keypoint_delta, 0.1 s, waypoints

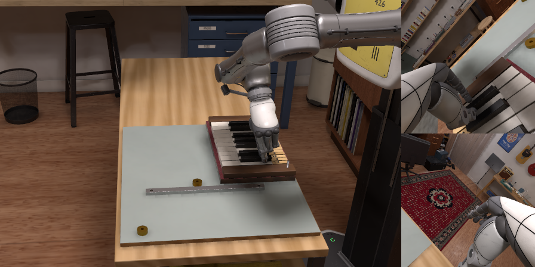R -97 307 1445, 0 100 0, -93 0 -37, 104, tips 9 -10 133, 25 112 135, 7 113 135, -11 113 131. L 191 750 1168, 16 99 -2, -12 4 99, 4, tips 16 -37 133, 17 -66 135, 7 -48 68, -11 -47 60. Camera 810, 2 51 86, 100 -3 0

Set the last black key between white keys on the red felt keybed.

R500500500499501500499500500 L502500501496501507497500492t499508501i500498500m500500502r500501503
